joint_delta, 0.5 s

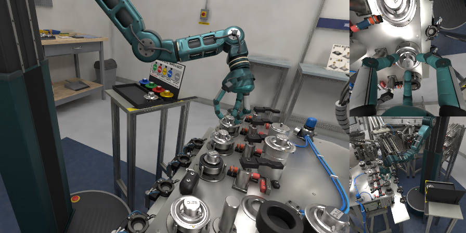R joints 4 34 73 -36 -88 -120, 585 -102 61, 0 0 -100, -35 94 0, 45, tips 0 -31 153, 27 15 153, -27 16 153. Torso joints 777. Base. Camera 313 -699 338, 13 89 -43, 99 -9 10

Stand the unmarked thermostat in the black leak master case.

R500500500500500500462t500519496i480488493m521488493 B500500500
